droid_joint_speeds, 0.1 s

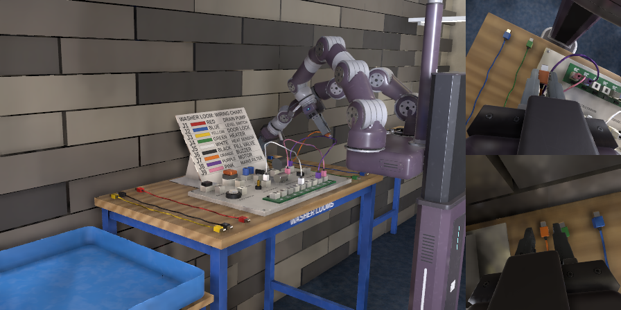R joints -9 51 40 34 -27 16 35, 726 -114 56, 66 -2 -75, -4 -100 0, 32. L joints -28 37 10 81 -157 -80 34, 355 -69 182, -55 -15 -82, -26 97 0, 17. Torso joints 746. Base. Camera -636 1673 479, 63 -75 -20, -76 -65 1

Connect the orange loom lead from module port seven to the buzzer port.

[-0.01, -0.08, 0.27, -0.17, -0.30, -0.11, 0.31, 0.63, 0.00, 0.00, 0.00, 0.00, 0.00, 0.00, 0.00, 1.00, 0.000, 0.000, 0.000, 0.00]
